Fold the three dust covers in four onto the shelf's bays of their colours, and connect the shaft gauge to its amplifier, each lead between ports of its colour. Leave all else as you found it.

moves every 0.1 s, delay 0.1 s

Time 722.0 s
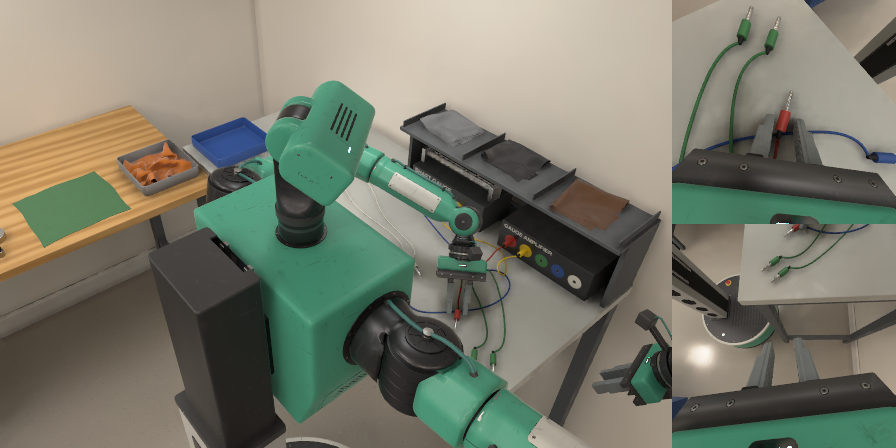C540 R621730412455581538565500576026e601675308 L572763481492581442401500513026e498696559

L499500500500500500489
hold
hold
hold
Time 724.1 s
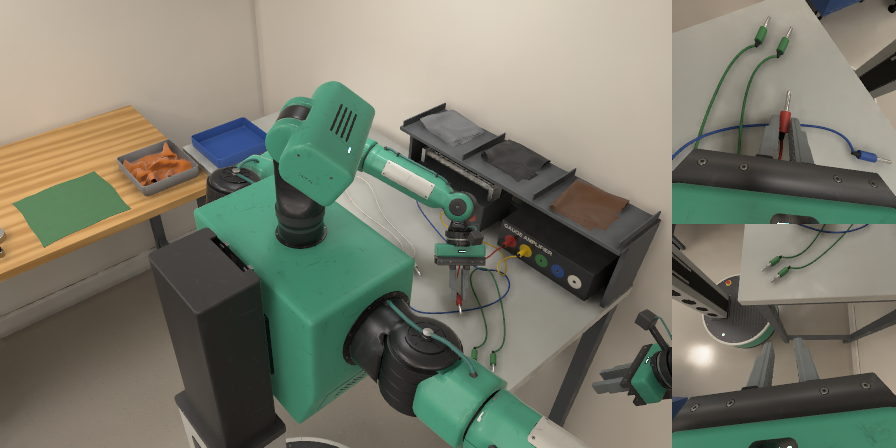C540 R621730412455581538565500576026e601675308 L572754486501581442400500498013e492691563

L497493514500482500500
L497493515500482500500
L497493515500482500500
L497493516500482500500
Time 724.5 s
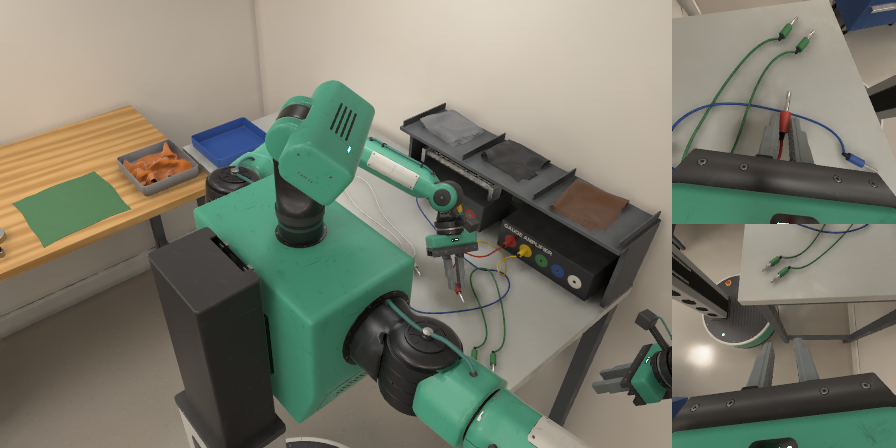C540 R621730412455581538565500576026e601675308 L572751492515581444404500473013e483687567

L496493516500482500500
L496493516500482500500
L496493516500482500500e482489506
L497494516500482500500e485486505
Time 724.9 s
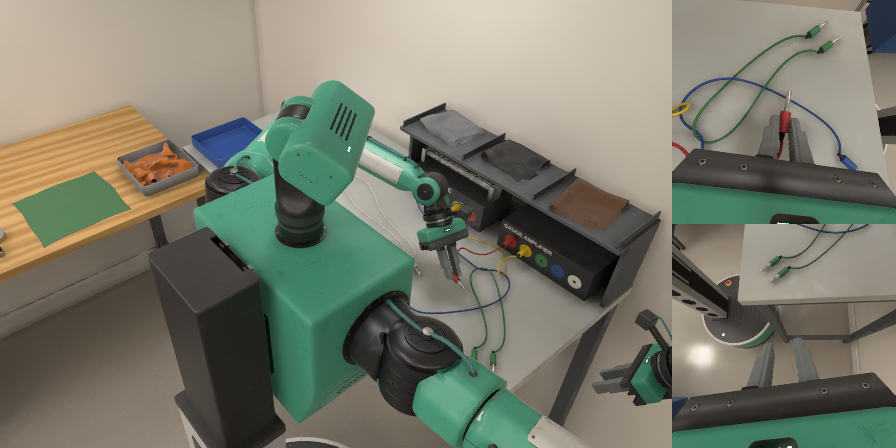C540 R621730412455581538565500576026e601675308 L571748498530581449414500449013e475684570

L497493516500482500500e486488504
L496494516500482500500
L497495518500481500500
L498497518500482500500
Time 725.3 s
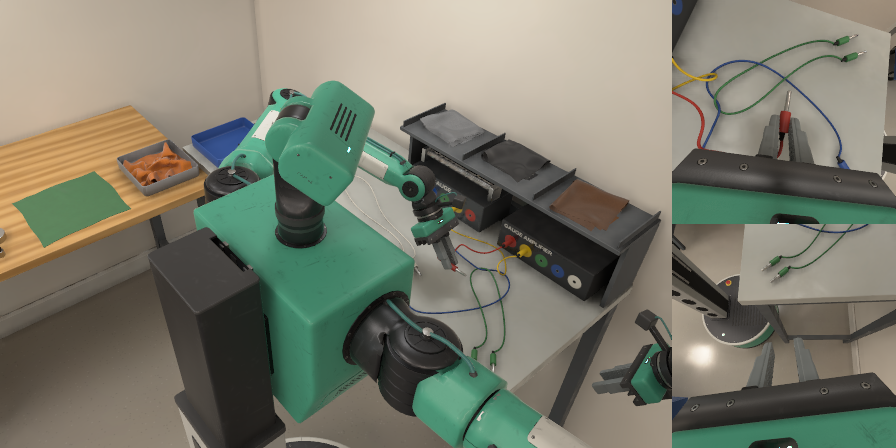C540 R621730412455581538565500576026e601675308 L570746505542581459430500428013e468679572

L500499518501482500500
L501501519501482500500
L502502520500482500500
L501502520500481500500
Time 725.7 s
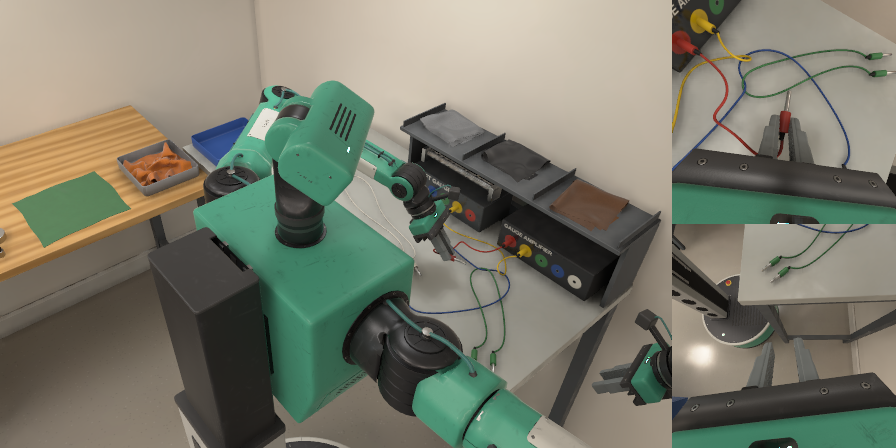C540 R621730412455581538565500576026e601675308 L570745513551581472452500412013e463678573

L500501520500481500500
L500501519500482500500e497504500
L501502520500482500500e498504500
L501502520501482500500e499506500
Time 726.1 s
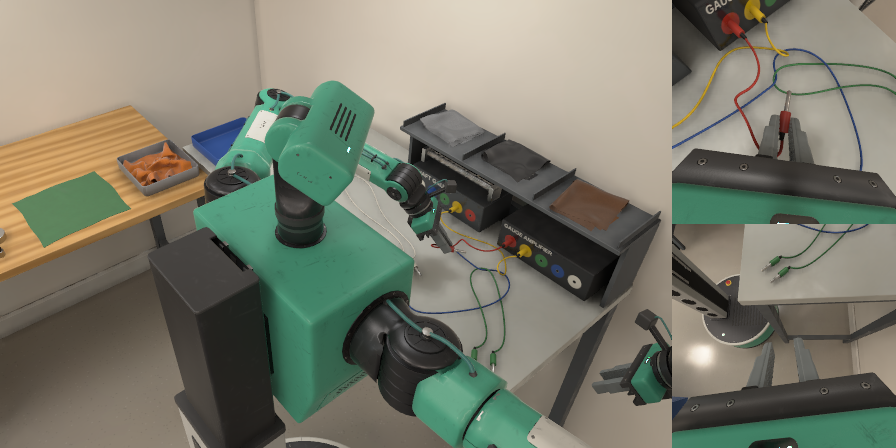C540 R621730412455581538565500576026e601675308 L571746521557581486477500403013e460680573

L500501520501482500500e499506500
L500502519500482500500e502507499
L500501520500481499500e502506499
L500502520500481500500
